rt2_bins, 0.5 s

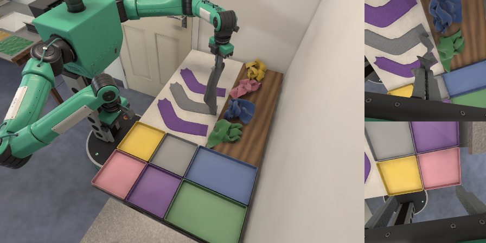R 464 -345 336, 0 0 -100, 0 -100 0, 110. L 699 123 385, 0 1 -100, 86 -52 0, 3. Base. Camera 894 -696 1013, -26 56 -79, 91 42 0

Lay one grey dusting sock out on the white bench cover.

0 128 128 128 128 128 128 0 132 141 122 128 129 82 252 128 128 128
